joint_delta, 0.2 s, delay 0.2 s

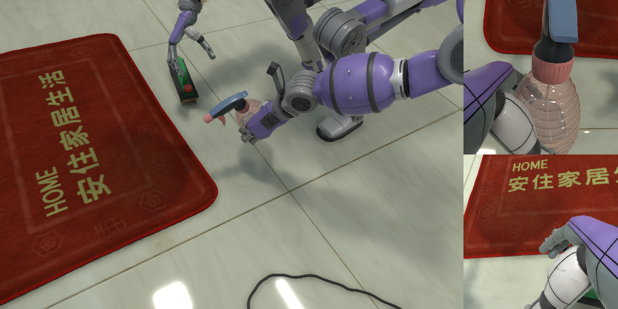R joints 30 27 -13 95 46 -48 32, 416 -156 202, -24 64 -73, 88 -17 -44, 86, tips 16 -3 125, 21 97 126, 4 97 125, -12 97 122. L joints 51 37 -64 88 33 -30 81, 339 52 146, -37 -67 -64, -77 -16 62, 81, tips 15 -1 124, 21 -96 125, 5 -97 125, -12 -91 122. Torso joints 4. Base. Camera 760 539 775, -37 -50 -78, -86 50 9

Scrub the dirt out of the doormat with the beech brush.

R455506518523324550504499t500499500i500500500m500500500r500501500 L599642386521785676378485t502456493i499529500m500515499r501504500
